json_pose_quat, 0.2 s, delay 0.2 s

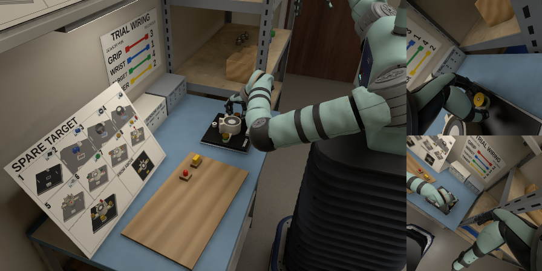R 266 -184 434, -34 7 -94, 92 -19 -34, 81, tips 13 -10 103, 18 89 104, 3 90 105. L 472 -96 47, 0 0 -100, -92 39 0, 41, tips 13 -12 105, 20 -66 106, 5 -66 105. Base. Camera 274 894 712, 25 -75 -61, -95 -32 0
{"right": {"position": [0.266, -0.184, 0.434], "rotation": [0.136, -0.764, -0.621, 0.109], "gripper": 0.081, "thumb": [0.013, -0.010, 0.103], "index": [0.018, 0.089, 0.104], "middle": [0.003, 0.090, 0.105]}, "left": {"position": [0.472, -0.096, 0.047], "rotation": [0.002, -0.554, 0.833, 0.000], "gripper": 0.041, "thumb": [0.013, -0.012, 0.105], "index": [0.020, -0.066, 0.106], "middle": [0.005, -0.066, 0.105]}, "base": [0.000, 0.000, 0.000]}

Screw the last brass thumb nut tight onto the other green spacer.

{"right": {"position": [0.267, -0.184, 0.434], "rotation": [0.136, -0.764, -0.621, 0.110], "middle": [0.003, 0.089, 0.105]}, "left": {"position": [0.473, -0.098, 0.046], "rotation": [0.003, -0.554, 0.833, 0.000], "middle": [0.006, -0.066, 0.105]}}
